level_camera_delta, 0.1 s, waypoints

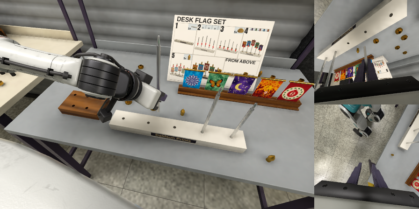R 425 217 -23, 0 100 0, -8 0 100, 38. L 13 345 350, 44 71 55, -77 0 63, 9. Base. Head 25 48. Camera 485, 0 74 67, 100 0 0

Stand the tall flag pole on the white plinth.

R500500500500498499500 L535504476500492500491 B500500500 E499500
